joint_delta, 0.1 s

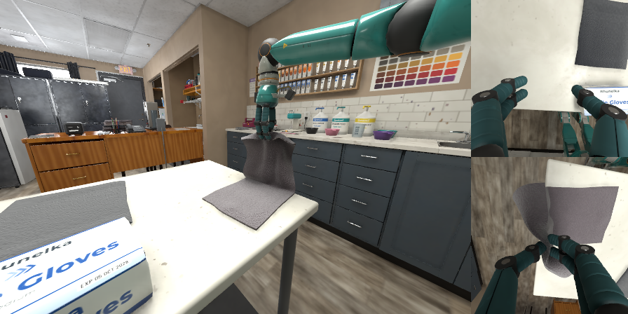R joints 83 80 -66 73 -83 94 91, 508 -469 1028, 0 0 -100, -20 98 0, 0, tips 0 -13 145, 12 4 147, -12 5 147. L joints 84 75 -47 104 -91 98 -42, 499 291 1116, 29 0 -96, 1 -100 0, 70, tips 0 44 146, 12 -42 147, -12 -43 147. Torso joints 479. Head -40 14. Camera 179 -60 1083, 74 -63 -25, -65 -76 0

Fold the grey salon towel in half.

R500500500501499499501499t500516493i500486494m500487494 L500500500500500500500499t500500500i500500500m500500500 E501500
